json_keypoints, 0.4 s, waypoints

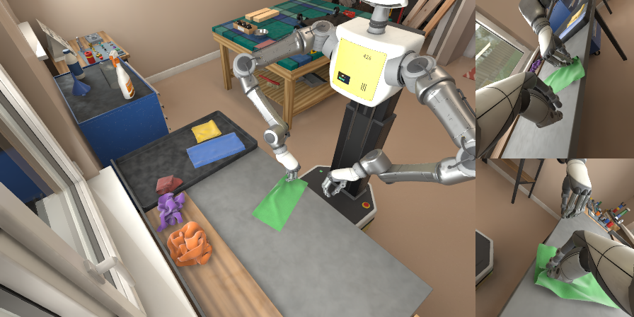R 483 21 36, 0 0 -100, -4 100 0, 0, tips 17 41 135, 26 53 135, 7 53 136, -11 51 132. L 433 215 71, 31 5 -95, -64 75 -17, 6, tips 17 -39 134, 25 -61 136, 6 -62 135, -11 -62 131. Base. Camera 1138 607 1061, -37 -59 -72, -81 59 -7
{"right": {"points": [482.6, 20.5, 155.9, 483.1, 10.7, 35.9, 482.3, 30.7, 35.9], "thumb": [16.9, 41.2, 135.3], "index": [26.0, 53.0, 135.4], "middle": [7.0, 52.9, 136.4], "ring": [-11.0, 51.1, 131.7]}, "left": {"points": [395.6, 208.7, 185.1, 424.4, 224.2, 68.9, 440.9, 204.9, 73.3], "thumb": [16.7, -39.5, 134.3], "index": [25.1, -61.2, 135.8], "middle": [6.5, -61.6, 135.3], "ring": [-11.3, -62.1, 131.3]}, "base": [0.0, 0.0, 0.000]}

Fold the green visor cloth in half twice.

{"right": {"points": [483.7, 16.8, 144.0, 484.5, 7.0, 24.0, 482.3, 26.9, 24.0], "thumb": [18.7, 59.1, 129.3], "index": [23.0, 43.8, 131.9], "middle": [6.1, 46.4, 133.0], "ring": [-11.0, 51.8, 131.6]}, "left": {"points": [395.4, 208.9, 185.3, 423.9, 224.7, 69.0, 441.1, 204.6, 73.6], "thumb": [16.6, -39.5, 134.3], "index": [24.9, -62.1, 135.1], "middle": [6.5, -61.2, 135.1], "ring": [-11.3, -62.3, 131.8]}, "base": [-0.1, 0.0, 0.000]}
